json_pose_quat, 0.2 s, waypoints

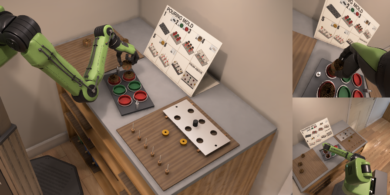R 487 -366 114, 0 0 -100, 62 -79 0, 41, tips 15 16 125, 23 72 125, 6 72 125, -10 43 56. Base. Camera -666 -959 1120, 66 28 -69, 40 -92 1
{"arm": {"position": [0.487, -0.366, 0.114], "rotation": [0.000, -0.945, -0.327, -0.001], "gripper": 0.041, "thumb": [0.015, 0.016, 0.125], "index": [0.023, 0.072, 0.125], "middle": [0.006, 0.072, 0.125], "ring": [-0.010, 0.043, 0.056]}, "base": [0.000, 0.000, 0.000]}

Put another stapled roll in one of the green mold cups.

{"arm": {"rotation": [0.002, -0.944, -0.329, -0.001], "gripper": 0.027, "thumb": [0.016, 0.030, 0.123], "index": [0.022, 0.065, 0.124], "middle": [0.006, 0.066, 0.123]}, "base": [0.000, 0.000, -0.088]}
